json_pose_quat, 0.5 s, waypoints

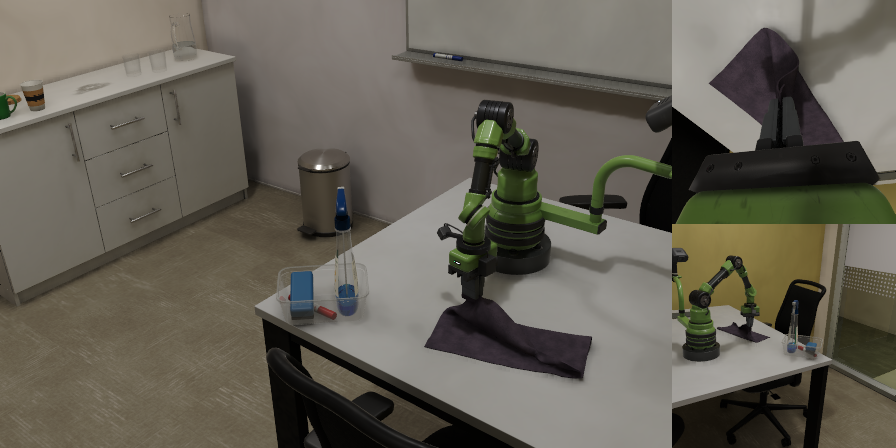R 313 83 93, -1 0 -100, -99 14 1, 3. Camera 1471 820 960, -64 -62 -46, -67 74 -6
{"arm": {"position": [0.313, 0.083, 0.093], "rotation": [0.001, 0.657, -0.754, -0.004], "gripper": 0.003}}

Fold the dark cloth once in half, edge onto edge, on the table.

{"arm": {"position": [0.366, 0.071, 0.061], "rotation": [0.002, 0.776, -0.630, -0.001]}}
